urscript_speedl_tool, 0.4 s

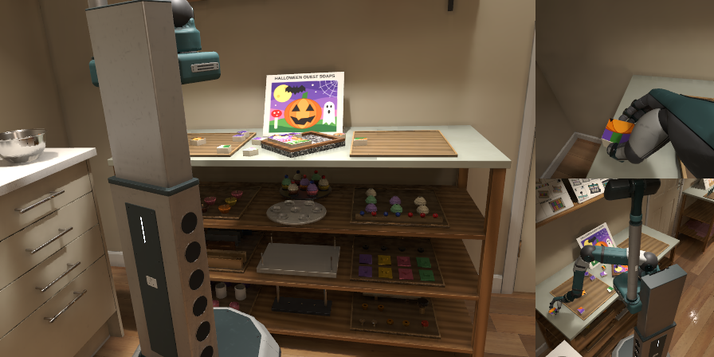R -577 337 1829, -65 75 15, 29 6 95, 39, tips 15 19 124, 21 73 125, 4 74 125. Base. Camera 402, -2 31 95, 100 6 0

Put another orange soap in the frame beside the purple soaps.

speedl(in_tool([-0.110, -0.016, -0.119, -0.12, 0.01, 0.13]), a=5)
rq_move(191)
set_thumb([0.002, 0.004, 0.000])
set_index([0.000, -0.006, -0.001])
set_middle([0.000, -0.003, 0.000])
set_base([0.000, 0.000, 0.000])
